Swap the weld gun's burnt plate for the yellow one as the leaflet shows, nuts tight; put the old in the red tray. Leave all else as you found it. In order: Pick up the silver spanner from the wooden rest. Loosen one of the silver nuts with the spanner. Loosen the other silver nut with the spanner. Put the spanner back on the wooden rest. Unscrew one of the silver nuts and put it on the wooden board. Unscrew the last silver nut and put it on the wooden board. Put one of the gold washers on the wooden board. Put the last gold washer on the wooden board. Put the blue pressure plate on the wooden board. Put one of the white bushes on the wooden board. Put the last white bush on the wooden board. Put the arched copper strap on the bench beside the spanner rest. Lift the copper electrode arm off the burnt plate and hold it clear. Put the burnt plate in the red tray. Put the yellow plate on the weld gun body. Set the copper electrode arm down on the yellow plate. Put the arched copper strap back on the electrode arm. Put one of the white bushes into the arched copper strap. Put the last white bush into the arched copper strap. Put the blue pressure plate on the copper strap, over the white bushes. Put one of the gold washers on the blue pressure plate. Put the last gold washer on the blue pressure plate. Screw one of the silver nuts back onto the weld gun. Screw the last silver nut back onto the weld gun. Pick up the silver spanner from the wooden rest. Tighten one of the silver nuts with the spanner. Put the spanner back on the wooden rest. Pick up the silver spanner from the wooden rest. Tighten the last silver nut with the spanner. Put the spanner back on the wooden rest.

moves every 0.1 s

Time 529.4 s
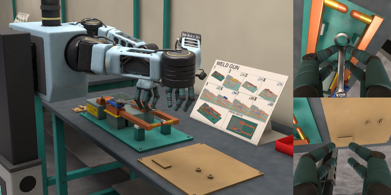C516 R527607588484598492545500410025t519479631i519521632m481520631r481480631e518559517 L500625642498600502438500422012t519513630i519486631m481485631r481512630e440553686

hold
hold
hold
L493499494500501500500
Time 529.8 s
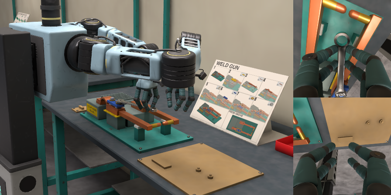C516 R527607588484598492545500410025t519479631i519521632m481520631r481480631e518559517 L500624642498600502437500422012t519513630i519486631m481485631r481512630e440554686

L493499494500502500500
L493499494
hold
Li501531481m501531482r501478489
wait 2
L494499494500501501500
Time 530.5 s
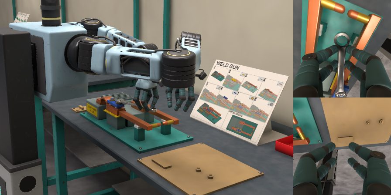C516 R527607588484598492545500410025t519479631i519521632m481520631r481480631e518559517 L500625642498600502436500423012t519513630i519486631m481485631r481512630e440553686

L493499494
hold
hold
L494498495499501501500
hold
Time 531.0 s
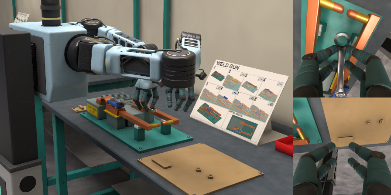C516 R527607588484598492545500410025t519479631i519521632m481520631r481480631e518559517 L500625641498600502435500424012t519513630i519486631m481485631r481512630e440553686

hold
L494499495
L493499494500501500500
hold
L493499494
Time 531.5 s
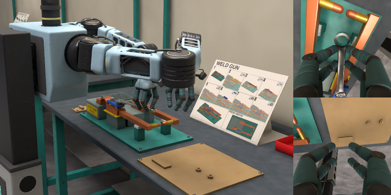C516 R527607588484598492545500410025t519479631i519521632m481520631r481480631e518559517 L499625641498600502435500424012t519513630i519486631m481485631r481512630e440553686

L493499494500501501500
hold
hold
hold
L493498495499501501500
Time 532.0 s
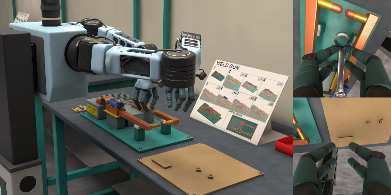C516 R527607588484598492545500410025t519479631i519521632m481520631r481480631e518559517 L499625641498600502434500424012t519513630i519486631m481485631r481512630e440553686

L493498494499502501500
hold
hold
L493499495500501500500
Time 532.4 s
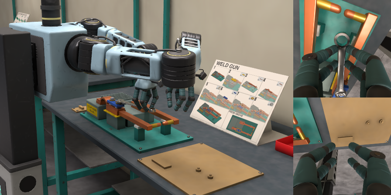C516 R527607588484598492545500410025t519479631i519521632m481520631r481480631e518559517 L499624641498600502434500425012t519513630i519486631m481485631r481512630e440553686

hold
L494499495
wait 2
L493499494500502501500
hold
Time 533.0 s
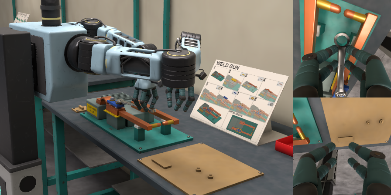C516 R527607588484598492545500410025t519479631i519521632m481520631r481480631e518559517 L499625641498600502433500426012t519513630i519485631m481485631r481512630e440553686

hold
hold
L495499497499500501500
L497499499499498501500
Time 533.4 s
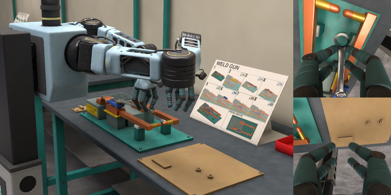C516 R527607588484598492545500410025t519479631i519521632m481520631r481480631e518559517 L499625640498600502433500426012t519513630i519486631m481485631r481512631e440553686

L499499501500497500500
L501499503500497500500
L502499504500497500500t499488495i501531481m501531481r501478488
L503499505500497500500i501531481m501532481r501478488
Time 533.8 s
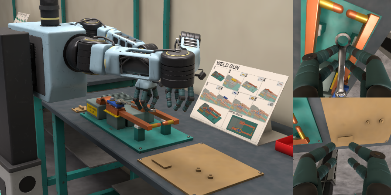C516 R526606588484598492545500410025t519479631i519521632m481520631r481480631e518559517 L500624641498600502435500424011t518515631i519487630m481486630r481513631e440554686

L506499502t500487495i501530482m501531481r501477488
L510499499i501528483m501530482r501476487
L513499495t501485494i501527484m501528483r501474487
L515498492
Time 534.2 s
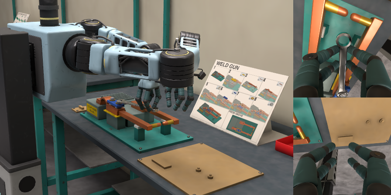C516 R526606588484598492545500411025t519479631i519521632m481520631r481480631e518559518 L503624642497600502437500423012t518516631i519488630m481488630r481515631e442554684

L513492492500500500500
L509485494
L504485497t500484494i501526485m501527484r501473486
hold
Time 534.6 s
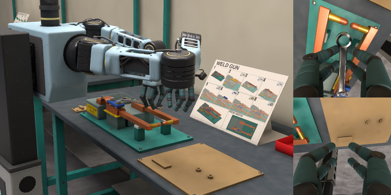C516 R527607588484598492544500410025t519479631i519521632m481520631r481480631e518559518 L506621639497600501436499423011t518516631i519489629m481488630r481515631e444554680

hold
hold
hold
hold
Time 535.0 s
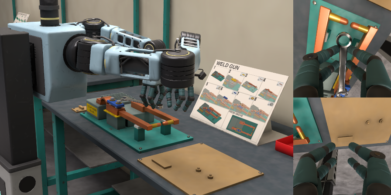C516 R526607588484598492545500410025t519479631i519521632m481520631r481480631e518559518 L506620639497600501436499423011t518516631i519489629m481488630r481515631e444553680

Lt500484493i501526485r501472485
L497498502
L491495509500498500500i501526486m501526485r501472485
L483491518500493500500
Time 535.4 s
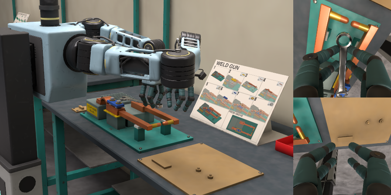C516 R527607588484598492545500410025t519479631i519521632m481520631r481480631e518559518 L505620641498600501437500422011t518516631i519489629m481488630r481515631e443553681

L472490530500477500500
L463491540500461500500
L457495546500447501500
L456497548499439501500e455491539
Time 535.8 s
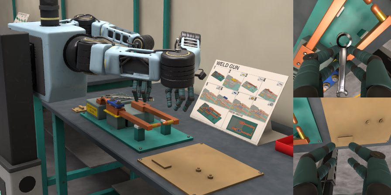C516 R526607588484598492545500410025t519479631i519521632m481520631r481480631e518559518 L494618654498600500476500403011t518516631i519489630m481488630r481515631e433550693

L456499548499436501500e451490536
L456499547499435501500
L456499547499435501500
L456499547499434501500t501483493i501525486
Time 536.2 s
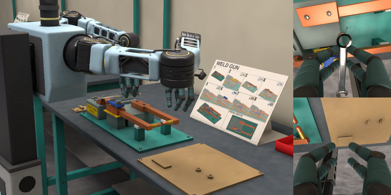C516 R526607588484598492544500410025t519479631i519521632m481520631r481480631e518559518 L480617669500600497548498412011t518516631i519489630m481488630r481515631e416547705

L456499547499434501500
L456499547499434500500
L456499547499435500500
L456499546499435500500e442501507
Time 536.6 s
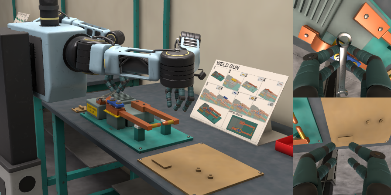C516 R526607588484598492545500410025t519479631i519521632m481520631r481480631e518559518 L467617685503600497595496468011t519516631i519489630m481488630r481515631e396548712

L456500546499435500500
L456499546500434500500t500483493i500524487m500525486r500471484
L457499546500434500500
L456499546500434500500
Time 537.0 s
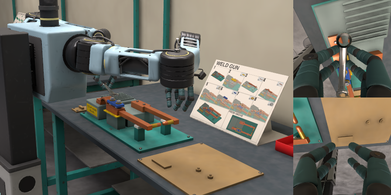C516 R526606588484598492545500410025t519479631i519521632m481520631r481480631e518559518 L453617700506600499591495541011t518516631i519489630m481488630r481515631e377550712

L456500546501435500500
L457500546501435500500
L457499546501435500500
L457499546501434500500
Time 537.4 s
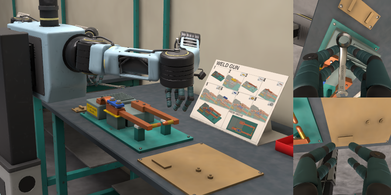C516 R526606588484598492545500410025t519479631i519521632m481520631r481480631e518559518 L439617716505600504539494592011t518516631i519489630m481488630r481515631e361554709

L457500546501434500500
L458503546502435500500
L460515543502440500500
L465530538502447500500
